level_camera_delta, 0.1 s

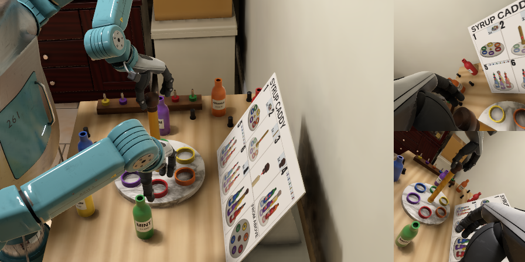R -108 779 773, 0 100 0, 33 0 94, 59, tips 15 10 124, 21 84 125, 4 84 125. L -132 767 1054, 0 100 -1, -68 0 -73, 57, tips 15 -11 124, 24 -83 125, 7 -83 125. Base. Camera 1026, -2 64 77, 100 4 0

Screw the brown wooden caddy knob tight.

R500500500500500500501t500501500i500500500m500500500 L500500500500500500493t500496500i500503500m500503499 B500500500
